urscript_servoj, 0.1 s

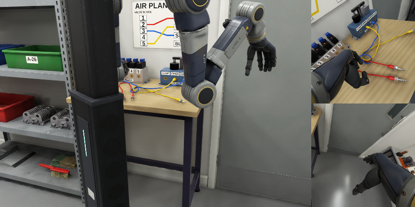R joints 9 16 10 126 9 -106 -14, 417 -267 1071, 0 0 -100, 100 0 0, 96, tips 15 -12 123, 21 106 124, 4 106 125, -13 107 122, -28 104 102. L joints 63 13 11 95 36 -106 -55, 287 456 941, -4 -27 -96, -100 -5 5, 14, tips 17 -26 106, 17 -68 108, 6 -44 74, -10 -40 66, -22 -39 60. Torso joints 707. Base. Camera -486 -710 1276, 62 70 -34, 75 -67 -1
servoj([0.1562, 0.2712, 0.1739, 2.1935, 0.1599, -1.8421, -0.2467]) # right
rq_move(0) # right
set_thumb([0.015, -0.012, 0.123]) # right
set_index([0.021, 0.106, 0.124]) # right
set_middle([0.004, 0.106, 0.125]) # right
set_ring([-0.013, 0.107, 0.122]) # right
set_little([-0.028, 0.104, 0.102]) # right
servoj([1.0950, 0.2274, 0.1980, 1.6604, 0.6305, -1.8493, -0.9527]) # left
rq_move(217) # left
set_thumb([0.017, -0.026, 0.106]) # left
set_index([0.017, -0.068, 0.108]) # left
set_middle([0.006, -0.044, 0.074]) # left
set_ring([-0.010, -0.040, 0.066]) # left
set_little([-0.022, -0.039, 0.060]) # left
set_torso([0.707])
set_base([0.000, 0.000, 0.0000])

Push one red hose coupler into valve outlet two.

servoj([1.1092, 0.2223, 0.1852, 1.6233, 0.6527, -1.9225, -1.0979]) # left
rq_move(218) # left
set_little([-0.021, -0.039, 0.060]) # left
set_base([0.000, 0.000, 0.0001])
